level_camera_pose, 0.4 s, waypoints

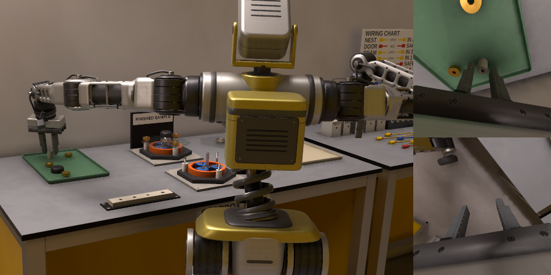R 467 388 1655, 0 100 0, -3 0 100, 50. L -498 525 1798, 3 98 21, -99 0 14, 28. Base. Camera 1409, 1 25 97, 100 -4 0
R617597664500600500497500600050 L376631699503598521401500514028 B500500500

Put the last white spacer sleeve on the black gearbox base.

L376632700503598520401500514028
